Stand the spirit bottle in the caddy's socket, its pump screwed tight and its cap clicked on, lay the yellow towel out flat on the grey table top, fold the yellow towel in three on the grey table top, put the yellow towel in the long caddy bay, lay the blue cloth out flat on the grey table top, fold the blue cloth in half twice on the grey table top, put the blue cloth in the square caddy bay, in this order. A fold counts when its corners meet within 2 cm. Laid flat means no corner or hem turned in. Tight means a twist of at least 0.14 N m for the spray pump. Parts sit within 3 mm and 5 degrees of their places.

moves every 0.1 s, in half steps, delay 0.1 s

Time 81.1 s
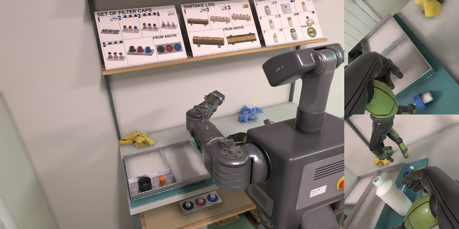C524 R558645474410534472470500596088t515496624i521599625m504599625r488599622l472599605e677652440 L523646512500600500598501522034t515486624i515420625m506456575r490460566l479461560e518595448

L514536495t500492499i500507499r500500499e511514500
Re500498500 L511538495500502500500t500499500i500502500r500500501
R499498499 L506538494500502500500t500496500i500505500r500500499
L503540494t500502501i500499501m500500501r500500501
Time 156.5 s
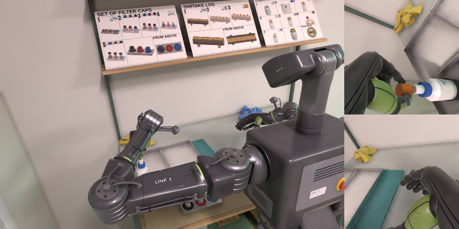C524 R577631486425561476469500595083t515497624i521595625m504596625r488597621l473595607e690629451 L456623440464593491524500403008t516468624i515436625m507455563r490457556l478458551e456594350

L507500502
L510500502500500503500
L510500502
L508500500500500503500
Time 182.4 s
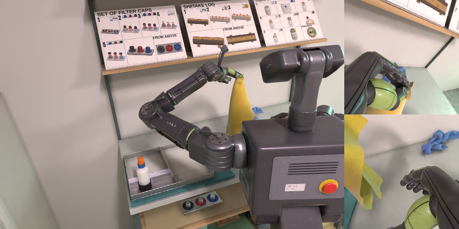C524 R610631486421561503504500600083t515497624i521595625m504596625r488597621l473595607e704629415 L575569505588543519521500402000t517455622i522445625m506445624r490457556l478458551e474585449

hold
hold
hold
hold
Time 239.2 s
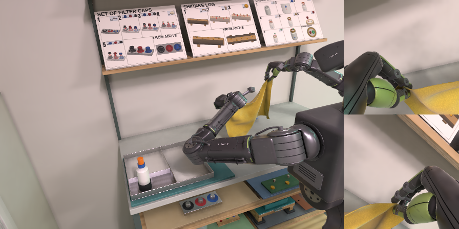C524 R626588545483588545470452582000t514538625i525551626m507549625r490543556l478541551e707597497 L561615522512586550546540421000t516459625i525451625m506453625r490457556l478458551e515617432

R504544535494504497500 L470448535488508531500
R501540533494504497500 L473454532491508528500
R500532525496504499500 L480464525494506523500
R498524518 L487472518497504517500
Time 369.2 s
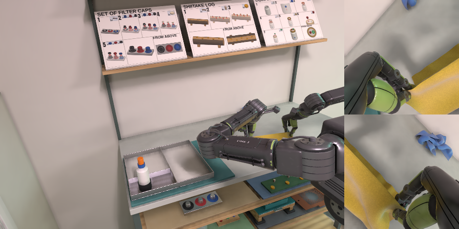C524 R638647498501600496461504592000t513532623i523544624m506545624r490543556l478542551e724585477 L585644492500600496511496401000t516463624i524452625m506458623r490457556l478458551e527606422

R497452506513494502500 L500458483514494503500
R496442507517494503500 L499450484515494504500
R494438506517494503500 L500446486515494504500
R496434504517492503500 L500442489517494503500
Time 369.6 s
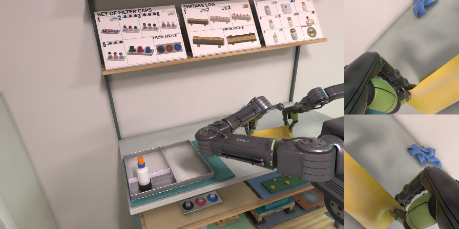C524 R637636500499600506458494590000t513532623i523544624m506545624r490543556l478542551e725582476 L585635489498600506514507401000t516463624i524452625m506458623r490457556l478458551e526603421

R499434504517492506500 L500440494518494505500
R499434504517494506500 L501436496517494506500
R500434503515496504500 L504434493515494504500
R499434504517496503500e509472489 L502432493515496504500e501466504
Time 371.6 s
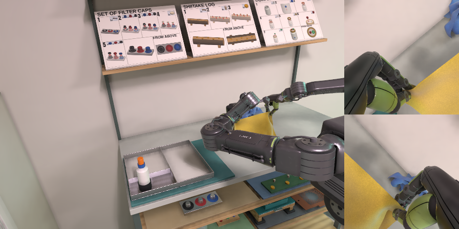C524 R626634535493597523450477584000t513532623i523544624m506545624r490543556l478542551e716584480 L574633519492597522523524406000t516463624i524452625m506458622r490457556l478458551e532602428

R489526538497500500500 L488528539499500499500e518506516
R492520530 L491520531
R495514521 L494512523500500500500
R500506511500500500500 L496506510
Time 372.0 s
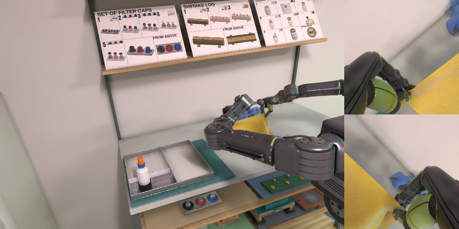C524 R623640543494598520450479584000t513532623i523544624m506545624r490543556l478542551e709587482 L572639528493598521523522405000t516463624i524452625m506458622r490457556l478458551e535604431

L499498501
hold
R500496497
hold
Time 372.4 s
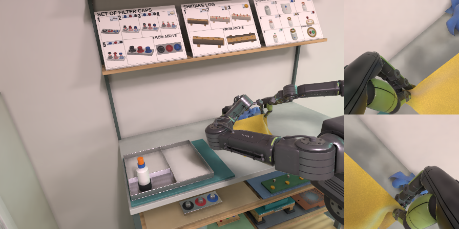C524 R623640544494598520450479584000t513532623i523544624m506545624r490543556l478542551e708588482 L572640529493598521523522405000t516463624i524452625m506458622r490457556l478458551e536605432

hold
hold
R500496497
hold
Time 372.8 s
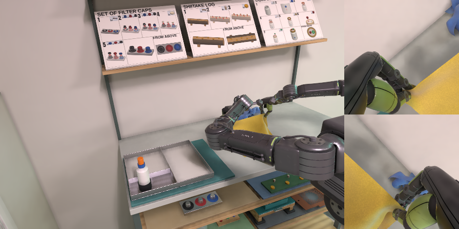C524 R623640545494598520450479584000t513532623i523544624m506545624r490543556l478542551e708588482 L572640529493598521523522405000t516463624i524452625m506458622r490457556l478458551e536605432

hold
hold
hold
hold
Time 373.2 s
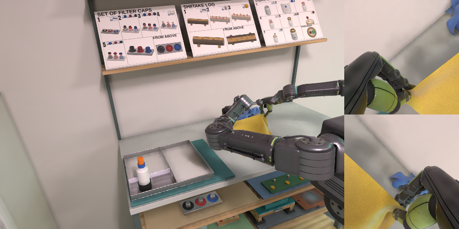C524 R623640545494598520450479584000t513532623i523544624m506545624r490543556l478542551e708587482 L572640529493598521523522405000t516463624i524452625m506458622r490457556l478458551e536605432

hold
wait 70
R481498515501500501500 L483498517503500500500
R464498535504500501500 L466498533504500501500
R458500543507500502500 L460500542506500503500
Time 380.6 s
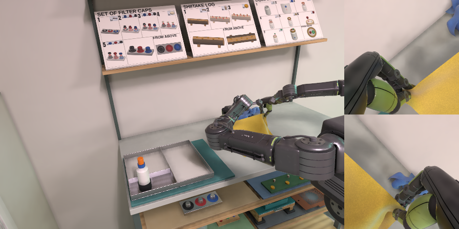C524 R622640546493598521450479584000t513532623i523544624m506545625r490543556l478542551e706588483 L571640530492597521523523405000t516463624i524452625m506458622r490457556l478458551e537605432

R464498546507500502500 L465498545507500502500
R472498549507500502500 L474496548507500502500
R481498546507500502500 L481496549507500502500
R490498527506500503500 L491498531
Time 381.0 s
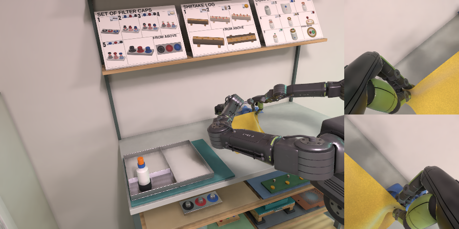C524 R613640557493597525450475583000t513532623i523544624m506545625r490543556l478542551e695590484 L563640540491596525523526406000t516463624i524452625m506458622r490457556l478458551e540605435

hold
hold
L501496496501500501500
R501496499
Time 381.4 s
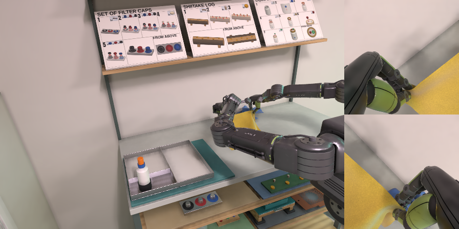C524 R612640561492596527450473582000t513532623i523544624m506545625r490543556l478542551e691591484 L561640545491596527522528407000t516463624i524452625m506458622r490457556l478458551e543605437

hold
hold
L501496499
hold
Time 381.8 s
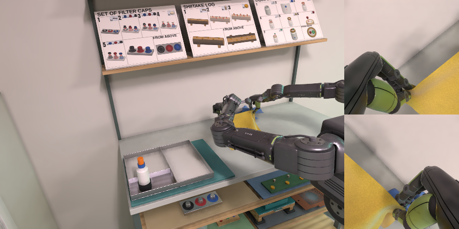C524 R612640561492596527450473582000t513532623i523544624m506545625r490543556l478542551e691591484 L561640545491596527522529407000t516463624i524452625m506458622r490457556l478458551e543605437

hold
hold
hold
hold
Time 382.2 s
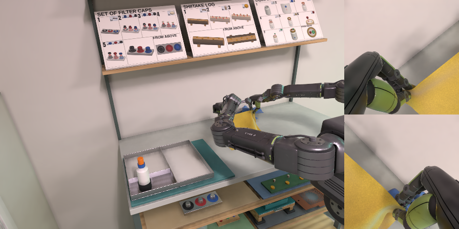C524 R612640561492596527450473582000t513532623i523544624m506545625r490543556l478542551e691591484 L561640545490596527522529407000t516463624i524452625m506458622r490457556l478458551e543605437

hold
hold
hold
hold
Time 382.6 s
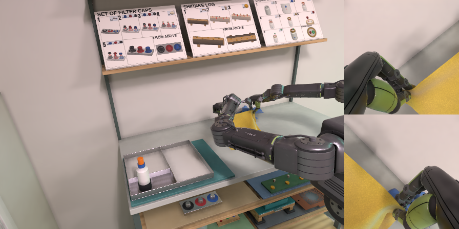C524 R612640561492596527450473582000t513532623i523544624m506545625r490543556l478542551e691591484 L561640545490596527522529407000t516463624i524452625m506458622r490457556l478458551e543605437

hold
hold
hold
hold
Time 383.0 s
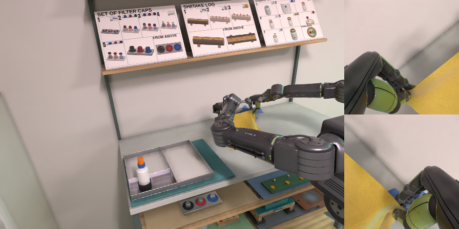C524 R612640561492596527450473582000t513532623i523544624m506545625r490543556l478542551e691591484 L561640545490596527522529407000t516463624i524452625m506458622r490457556l478458551e543605437

hold
hold
hold
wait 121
R503498489 L504500490
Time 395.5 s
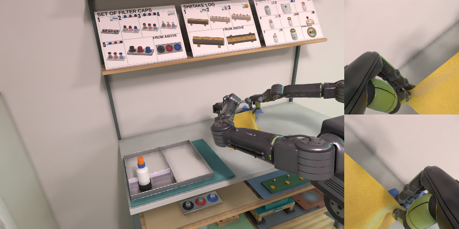C524 R612640561492596527450473582000t513532623i523545624m506545625r490543556l478542551e691591484 L561640545490596527522529407000t516463624i524452625m506458622r490457556l478458551e543605437

R506500480501500501500 L507500482503502500500
R510502470504502501500 L508502473504502501500e480504486
R512506463e523498500 L510506468504502501500
R512508461504502501500 L511508462504502501500
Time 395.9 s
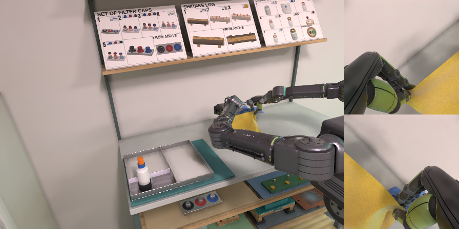C524 R613641556491595529451471582000t513532623i523545624m506545625r490543556l478542551e695591484 L563641541490595529521531407000t516463624i524452625m506458622r490457556l478458551e540606435

R513506459504502501500 L512510461506502500500
R515512458503502500500 L511514462
R513514459503502500500 L511516462503502500500
R512516458 L512516463501502501500
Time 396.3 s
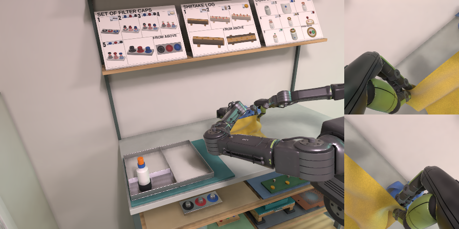C524 R616643548491594532453468582000t513532623i523545624m506545625r490543556l478542551e702591483 L565644533490594532520534408000t516463624i524452625m506458622r490457556l478458551e535609430

R512518458501500501500 L512518463501502501500
R512520461503502500500 L510520465e488508481
R513522462 L510520465
R512522463500502500500 L509522466500502500500
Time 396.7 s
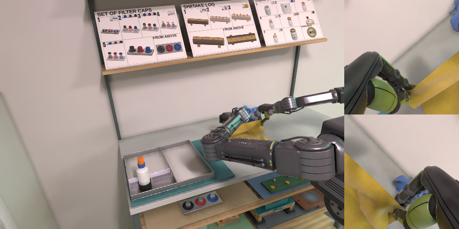C524 R618648540491594534454466582000t513532623i523545624m506545625r490543556l478542551e707594483 L567648526490594534518535408000t516463624i524452625m506458622r490457556l478458551e531612425

R510526465497502500500 L509528469497502500500
R508524468496502499500 L508524470496502499500
R509526469496502499500 L509524469496502499500
R509528469496502499500 L509526469497502500500
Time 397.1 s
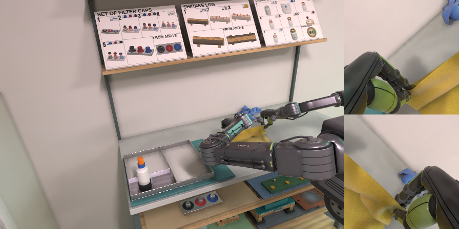C524 R620653533492594532455468583000t513532623i523545624m506545625r490543556l478542551e709596482 L569654519491594532517533407000t516463624i524452625m506458622r490457556l478458551e529614421

R509528469496500499500 L509528469497502500500
R509526472 L508524473
R509524475497500500500 L507524476496500499500
R509518480 L506520480
